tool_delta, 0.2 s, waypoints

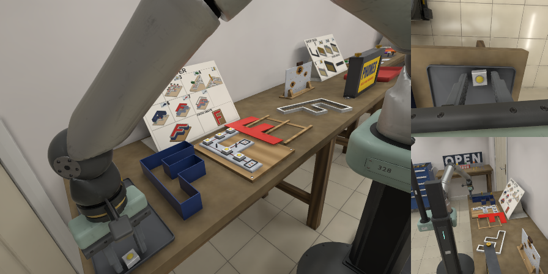R -187 346 239, 0 100 -1, -70 0 -71, 38. Camera 1148, -6 44 89, 99 12 0

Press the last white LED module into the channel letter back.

R500500500500500500462
